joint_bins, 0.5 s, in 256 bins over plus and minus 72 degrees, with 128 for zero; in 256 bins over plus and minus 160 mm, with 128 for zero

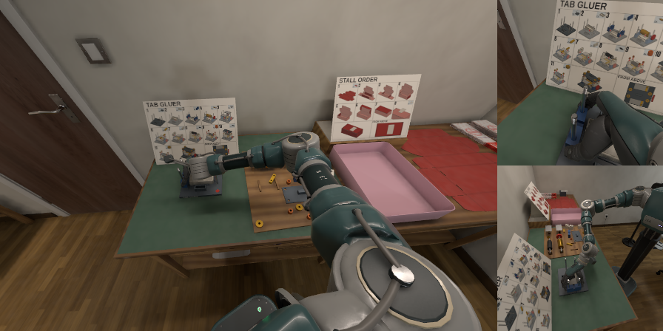R joints 72 34 -96 88 28 -49 118, 666 -34 51, 22 47 -85, 90 -43 0, 76, tips 15 1 124, 24 93 125, 6 92 125, -10 43 56, -22 42 51. Torso joints 699. Base. Head -30 47. Camera 123 -43 620, 59 -34 -73, -50 -86 0

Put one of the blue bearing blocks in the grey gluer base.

128 128 128 127 128 128 128 164 128 128 128 127 128 127 128 127 128 128 127 129 128 128 129 128 128 128 128 128 128
